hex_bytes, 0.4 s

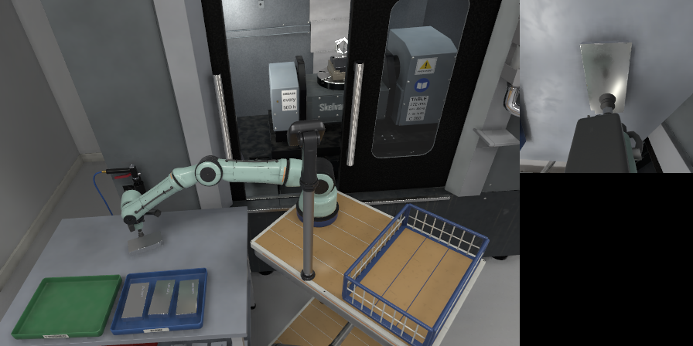R -612 1139 1114, -7 100 0, -55 -4 83, 40. Camera 1208, -4 60 80, 100 7 0

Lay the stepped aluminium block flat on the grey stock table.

7F6809837800800800000
